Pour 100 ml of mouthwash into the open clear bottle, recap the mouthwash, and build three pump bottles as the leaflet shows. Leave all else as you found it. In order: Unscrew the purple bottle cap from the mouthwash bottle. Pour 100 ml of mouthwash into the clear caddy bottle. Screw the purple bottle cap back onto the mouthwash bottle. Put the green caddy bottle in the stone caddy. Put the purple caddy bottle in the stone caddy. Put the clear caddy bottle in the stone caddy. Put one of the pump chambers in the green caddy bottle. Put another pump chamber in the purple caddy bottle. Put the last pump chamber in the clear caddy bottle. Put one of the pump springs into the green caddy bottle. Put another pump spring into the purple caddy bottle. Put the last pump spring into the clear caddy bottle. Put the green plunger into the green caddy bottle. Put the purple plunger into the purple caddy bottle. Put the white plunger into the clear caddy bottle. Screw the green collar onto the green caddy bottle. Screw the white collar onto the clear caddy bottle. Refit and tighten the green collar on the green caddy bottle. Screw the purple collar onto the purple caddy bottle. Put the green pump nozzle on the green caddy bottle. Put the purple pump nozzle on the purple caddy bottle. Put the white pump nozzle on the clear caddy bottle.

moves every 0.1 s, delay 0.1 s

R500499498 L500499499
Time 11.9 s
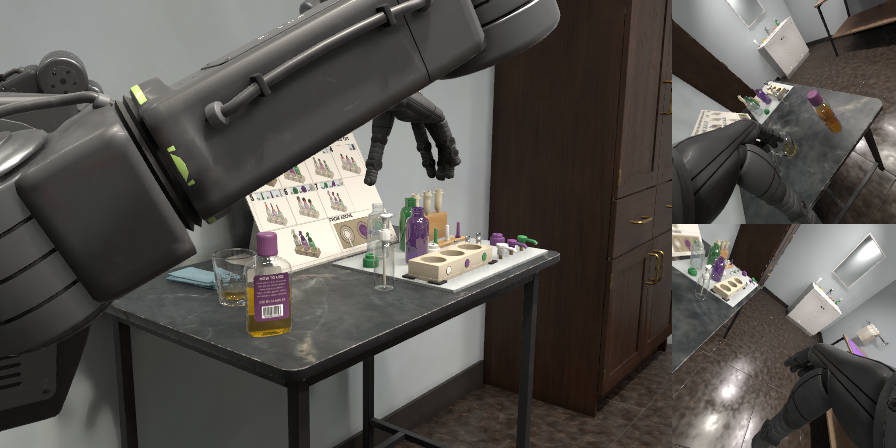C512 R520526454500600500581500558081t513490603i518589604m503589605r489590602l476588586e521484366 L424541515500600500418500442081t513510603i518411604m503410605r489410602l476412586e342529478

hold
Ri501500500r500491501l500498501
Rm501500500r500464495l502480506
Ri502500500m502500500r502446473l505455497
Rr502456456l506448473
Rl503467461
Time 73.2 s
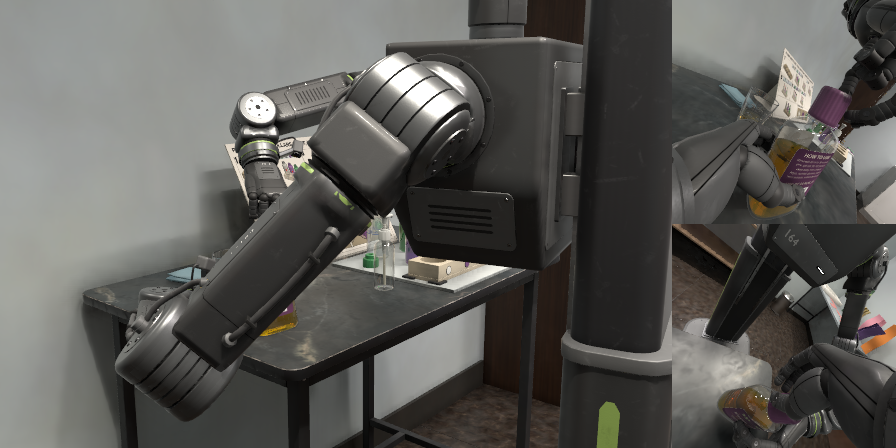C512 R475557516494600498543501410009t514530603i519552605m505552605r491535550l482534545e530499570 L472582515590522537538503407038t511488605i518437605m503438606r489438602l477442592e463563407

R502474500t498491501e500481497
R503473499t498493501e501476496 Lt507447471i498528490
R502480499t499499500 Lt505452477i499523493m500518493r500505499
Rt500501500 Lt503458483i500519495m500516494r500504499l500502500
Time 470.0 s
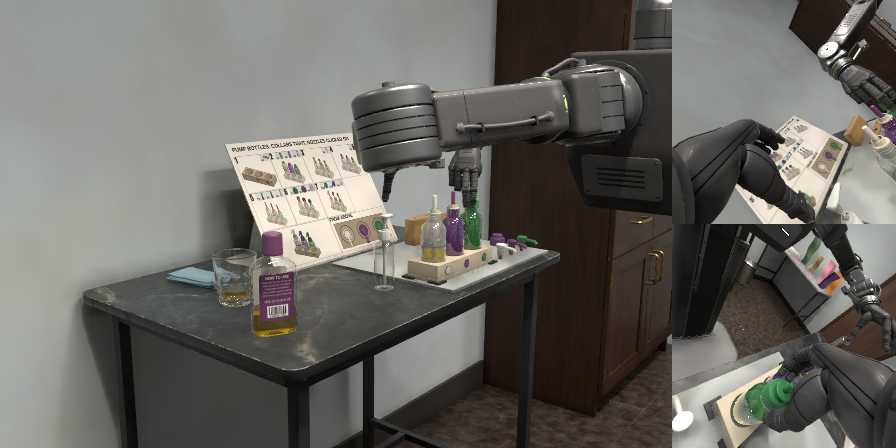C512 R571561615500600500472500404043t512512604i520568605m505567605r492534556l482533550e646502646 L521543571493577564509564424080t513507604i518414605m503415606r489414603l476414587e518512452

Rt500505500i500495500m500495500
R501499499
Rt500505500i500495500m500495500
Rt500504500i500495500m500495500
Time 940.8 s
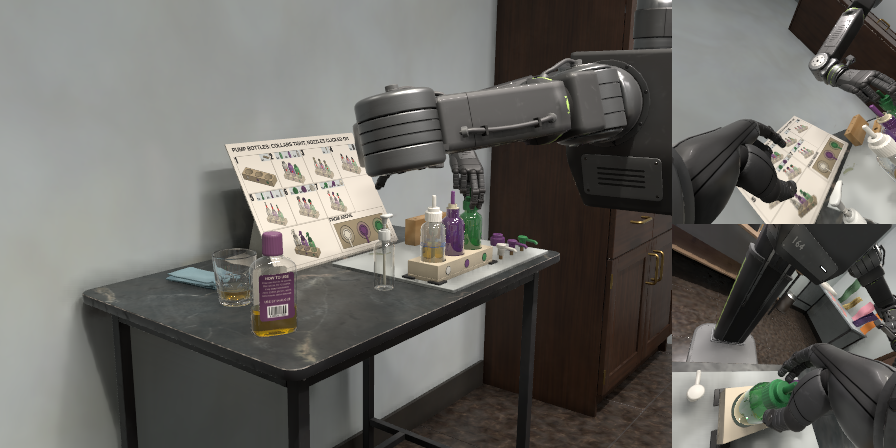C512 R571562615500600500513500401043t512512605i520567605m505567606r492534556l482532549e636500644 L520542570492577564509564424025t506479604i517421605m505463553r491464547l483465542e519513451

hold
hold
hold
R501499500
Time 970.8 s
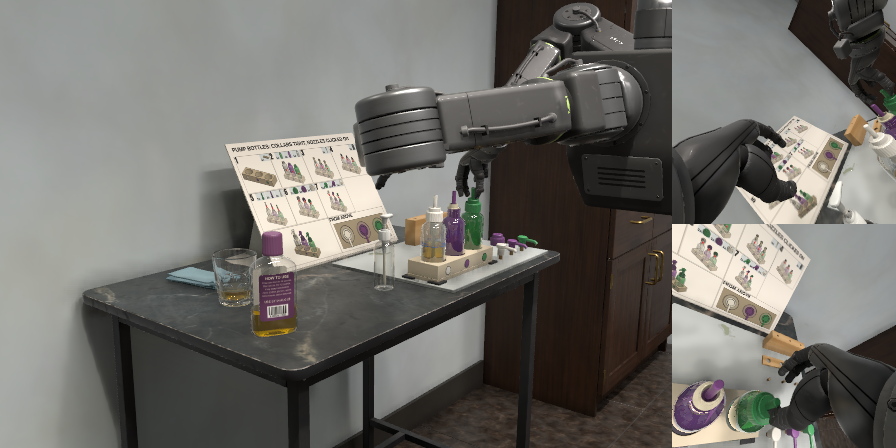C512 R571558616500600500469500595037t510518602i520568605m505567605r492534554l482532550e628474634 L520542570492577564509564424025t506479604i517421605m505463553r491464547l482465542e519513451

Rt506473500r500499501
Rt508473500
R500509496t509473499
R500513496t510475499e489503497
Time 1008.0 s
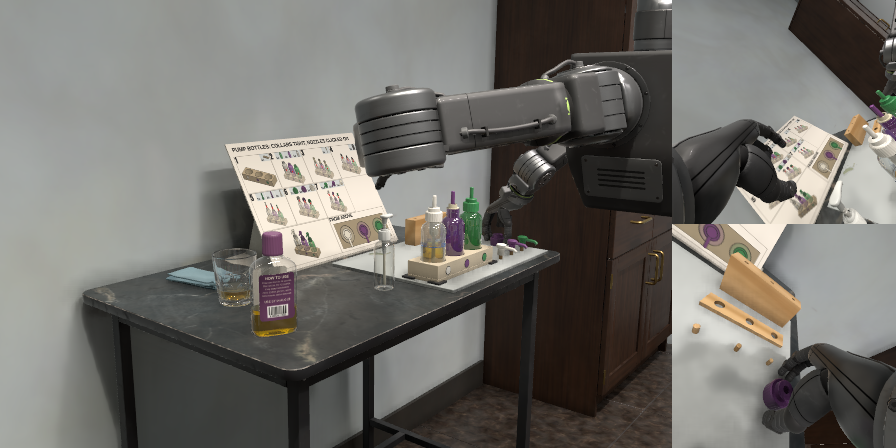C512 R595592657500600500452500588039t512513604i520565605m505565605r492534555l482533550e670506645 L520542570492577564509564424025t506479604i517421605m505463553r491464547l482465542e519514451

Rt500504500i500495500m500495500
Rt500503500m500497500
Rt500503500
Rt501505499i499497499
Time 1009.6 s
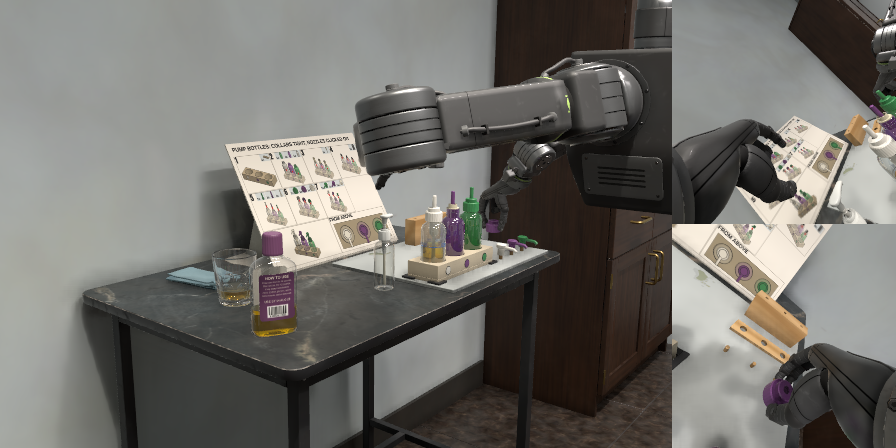C512 R589579648500600500433500574028t512518604i520558605m505559605r492534549l482534544e674506644 L520542570492577564509564424025t506479604i517421605m505463553r491464547l482465542e519513451

R477458465500474500500t501503500i499499500r500501501l500500501
R477458465500474500500t501505499i499498500r500500502l500500502
R477458464500474500500t501510498i500496499m500496499
R477458464499474501500t501516496i499492498m500493498r499500500l501500500
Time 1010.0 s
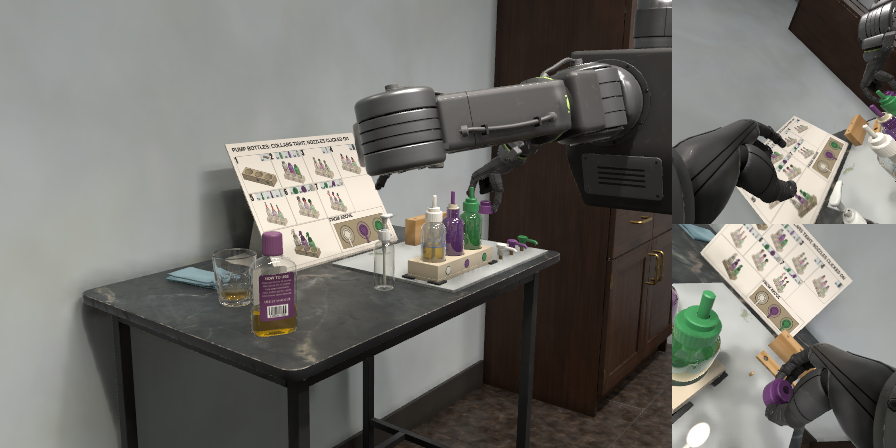C512 R582565637500600501415500552028t512518604i520558605m505559605r492535550l482534545e672502644 L520542570492577564509564424025t506479604i517421605m505463553r491464547l482465542e519513451

R477458464499475500500r500501498l500500499e483476501
R477458465499475500500m500492498l500500498
R477458465500475500500t501513497m500493498r500501498
R477462465500474500500t501512498i499494499r500501498l500501499
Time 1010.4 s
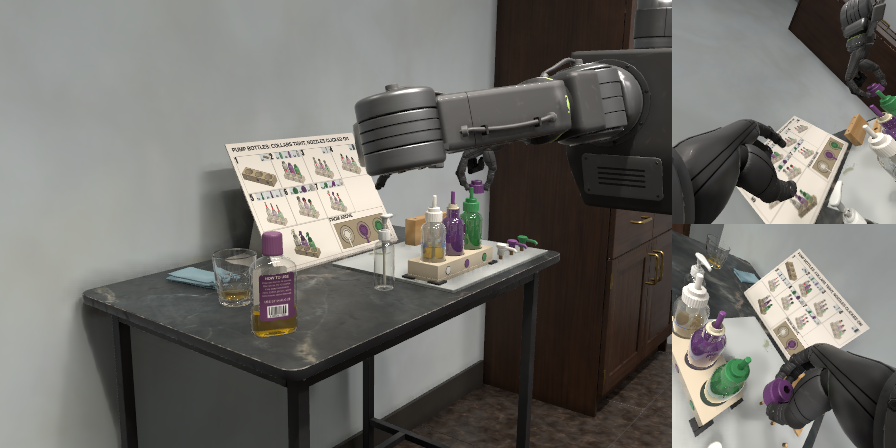C512 R574552626500600500404500526027t512519604i520558605m505559605r492536548l482534544e667494644 L520542570492577564509564424025t506479604i517421605m505463553r491464547l482465542e519513451

R477467464500474501500t501511498m500494498l500501499
R477477464499474500500t501510498i499495499m500495498
R477488465499475500500t501507499i500497499m500496499
R477499465499475500500t500505499m500497499r500499501e466493500
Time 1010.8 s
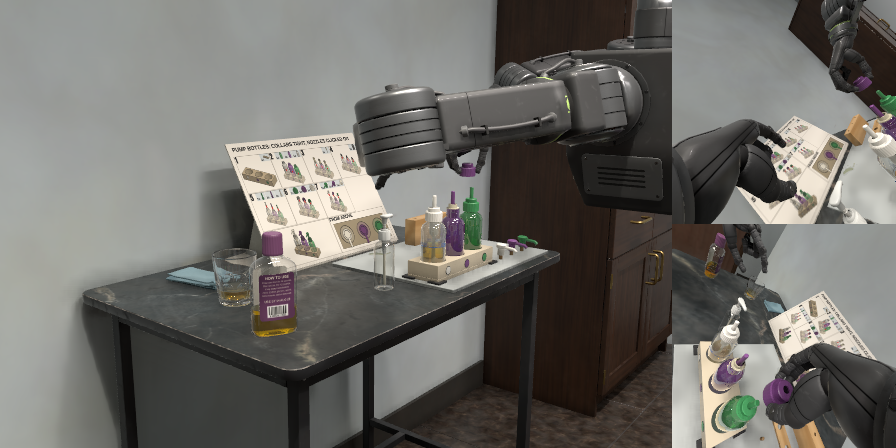C512 R567544614501600501400501498027t512518604i520558605m505559605r492536547l482535543e658489644 L520542570492577564509564424025t506479604i517421605m505463553r491464547l482465542e519513451

R477507465499475501500t500504500i500498500m500498500l501499501e465497500
R480512469499478501500r500499502l501499502
R485516476500483501500t500506499r500499502
R491515485500489501500t500504499l500499502
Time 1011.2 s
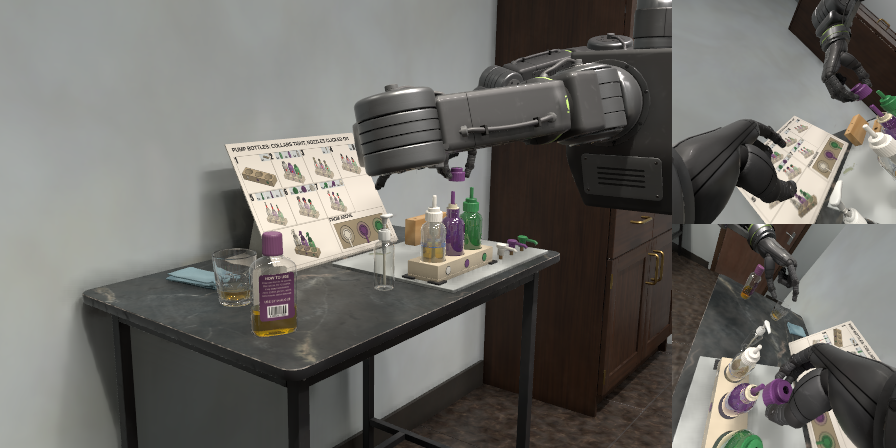C512 R560547604500600500404500473028t512518605i520558606m505559606r492535549l482534545e648488644 L520542570492577564509564424025t506479604i517421605m505463553r491464547l482465542e519513451

R496510492i499498499m500498499r500500502
Rt501503499l500500502
Rt501502500i500499500r500500502l500500502
Rt501505499
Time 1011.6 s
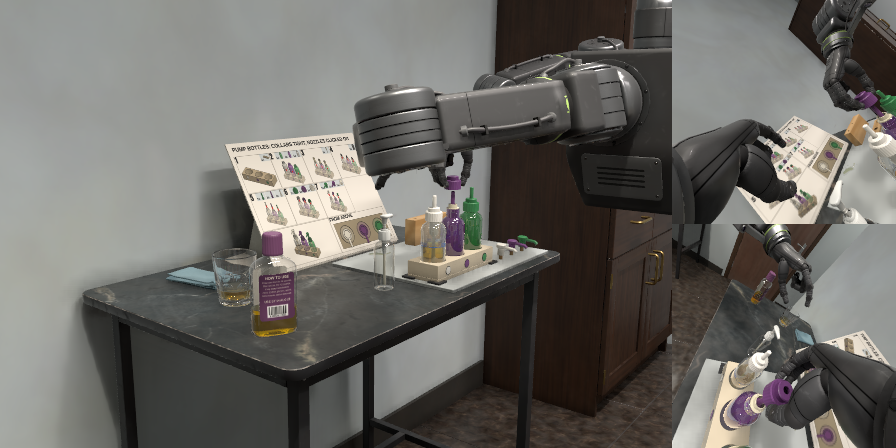C512 R559549602500600500405500468029t512517604i520558605m505559605r492535551l482534547e645490644 L520542570492577564509564424025t506479604i517421605m505463553r491464547l482465542e519513451

Rt501510498i500496499m500496499
Rt501515497i499493498m500493498r500500498l500500498
Rt501513497m500494498
R502500500t500511498i499494499
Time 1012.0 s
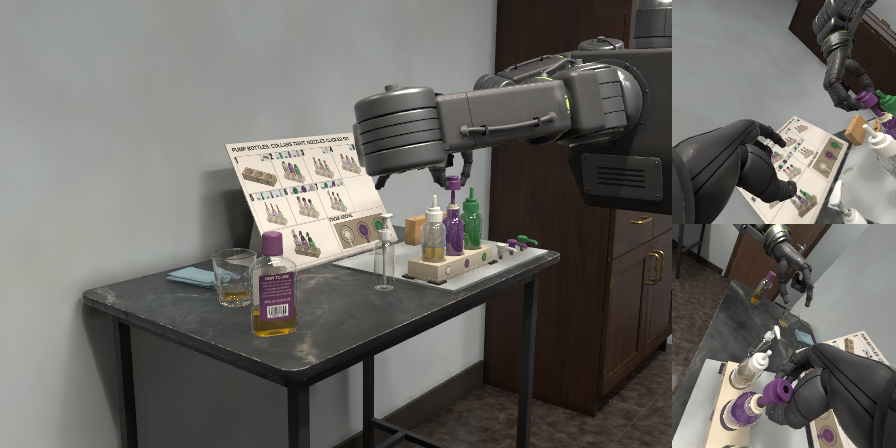C512 R559549602499600500405500468027t513519604i520558605m506559605r492535550l482534546e645490644 L520542570492577564509564424025t506479604i517421605m505463553r491464547l482465542e519513451

Rt500509498i499495499m500495498r500500498l501501498
R502500500t500508499i499496499m500496499
Rt501506499i499497499m500497499r499501498
Rt501505500i499498500r499501500
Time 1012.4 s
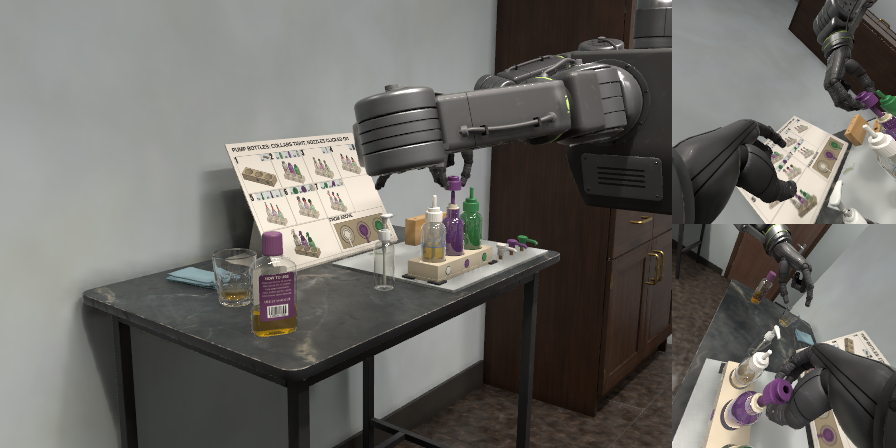C512 R559549602499600500405500468028t512518604i520557605m506559605r492535549l482534544e646490644 L520542570492577564509564424025t506479604i517421605m505463553r491464547l482465542e519513451

Rt501505500m500498500l500500501
Rr500500502
Rt500504499r500499502l500499502
Ri500498499m500498499
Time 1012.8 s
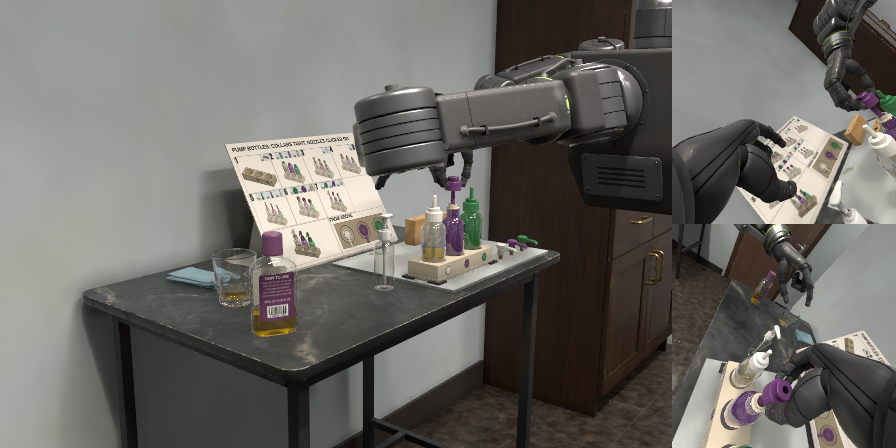C512 R559550602500600500405500468028t513518605i520558606m506559605r491535550l482534545e646490644 L520542570492577564509564424025t506479604i517421605m505463553r491464547l482465542e519513451

Rt500503499r500499502l500499502
Ri500499500
Rr500500502
Rt500509498i499496499m500497499
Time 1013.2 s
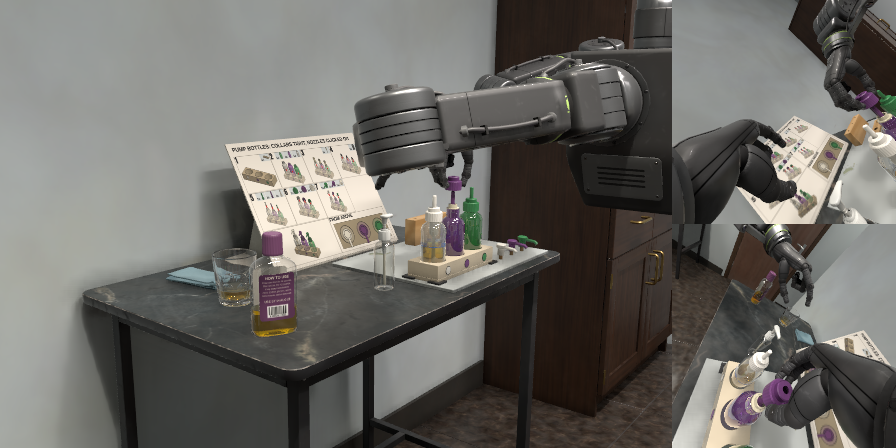C512 R559550602500600500405500468029t512517604i520558606m506559605r491534552l482533547e646490644 L520542570492577564509564424025t506479604i517421605m505463553r491464547l482465542e519513451

Rt501511498i499495499m500495499r500501498l501501498
Rt501509499
hold
Rt500507499i500496499m500496499r500500498l500500498
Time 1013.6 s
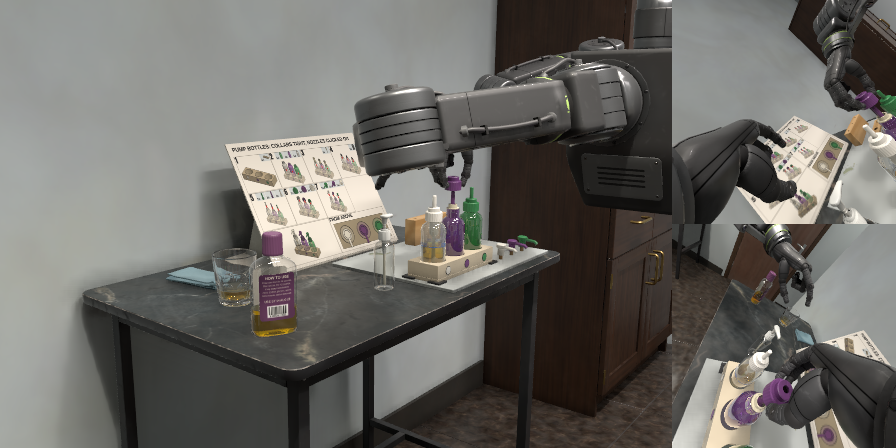C512 R559550602500600500405500468027t513518605i520558606m506559605r492535550l482534545e646490644 L520542570492577564509564424025t506479604i517421605m505463553r491464547l482465542e519513451

Rt500505499i500497499m500497499l500500499
R501505500499500500500t500504499i500498499m500498499
R502512500497499500500i499499500r500500501l500500502
R502518500t500503500m500499500r500500502
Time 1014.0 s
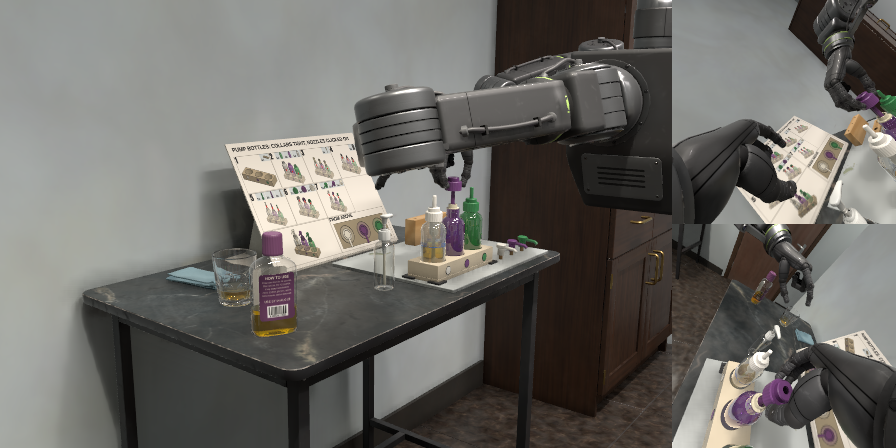C512 R559551602500600499405499468028t512517604i520558605m506559605r492535549l482534545e646491644 L520542570492577564509564424025t506479604i517421605m505463553r491464547l482465542e519513451

R502520500t501506499i499498500m500498500r500500503l500499502
R501518499499500500500t501508499i500496499m500497499r500500501
R501515499t501506499i500497499r500500499l500500499
R501512499t500505499r500500499l500500499
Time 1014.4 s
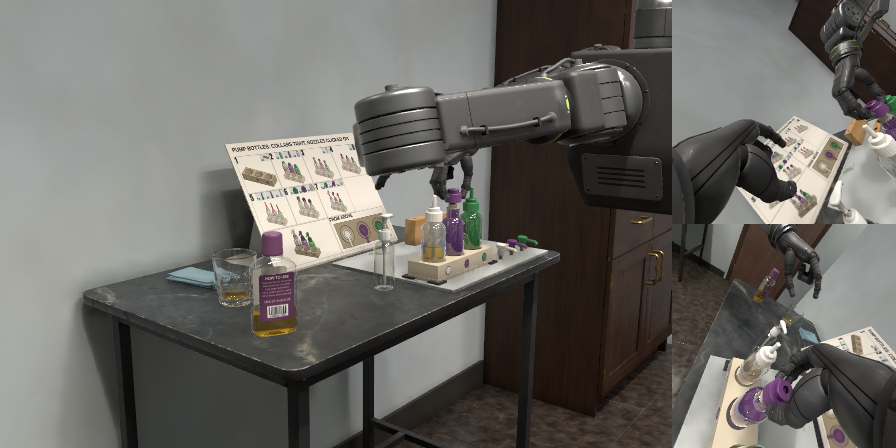C512 R559557602500600497405499468028t513518605i520558605m506559605r492535551l482533546e645494645 L520542570492577564509564424025t506479604i517421605m505463553r491464547l482465542e519513451

R501510500t500504500i499498500m500498500l501500500
R501507500t500503500r500500501
Rt500505499
Rt500504499
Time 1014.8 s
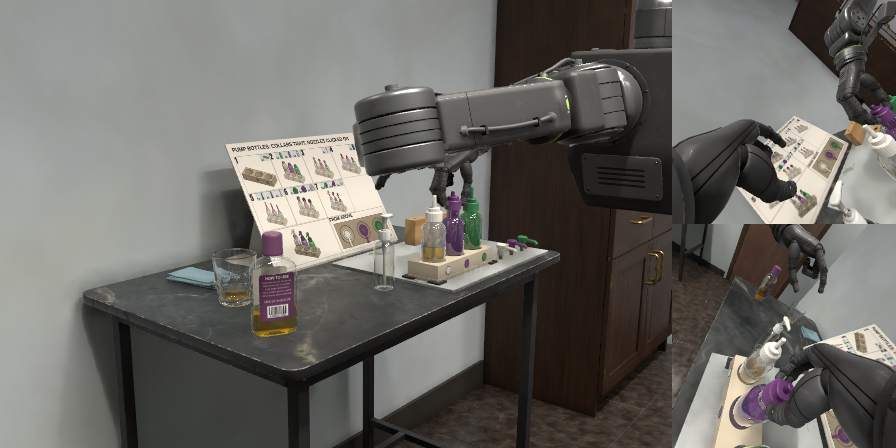C512 R559560602500600497405499468029t512517605i520558606m506559606r492535551l482533546e645496645 L520542570492577564509564424025t506479604i517421605m505463553r491464547l482465542e519513451

Ri500499499l500500501
Rt500503499r500500501
Rt500503500l500500501
Rt500504500i500498500
